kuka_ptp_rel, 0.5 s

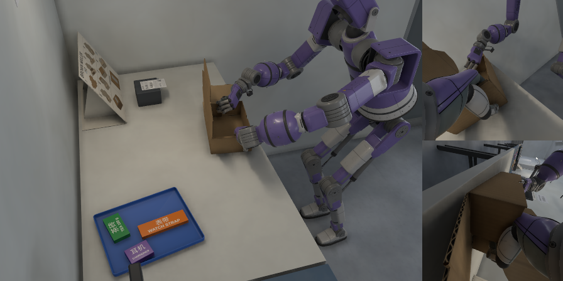R joints 44 29 -22 106 35 -35 -77, 613 -140 51, 90 -16 -40, 18 98 0, 0, tips 18 36 107, 20 50 108, 6 45 63, -10 43 56. L joints 117 31 -118 59 -20 61 78, 562 107 23, -3 -20 -98, 16 97 -21, 13, tips 15 -36 122, 21 -63 124, 4 -64 124, -12 -65 120. Torso joints 385. Base. Camera 1016 1231 1063, -21 -74 -64, -96 27 0

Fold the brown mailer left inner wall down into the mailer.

R: PTP_REL {A1 0.00, A2 0.03, A3 -0.01, A4 -0.02, A5 0.05, A6 0.04, A7 -0.01}
L: GRIP(0.0)
L: SET_thumb({thumb_x 1.0, thumb_y -8.7, thumb_z -4.4})
L: SET_index({index_x 0.0, index_y 5.9, index_z -1.5})
L: SET_middle({middle_x -0.3, middle_y 5.4, middle_z -1.0})
L: SET_ring({ring_x 0.0, ring_y 1.8, ring_z 0.4})
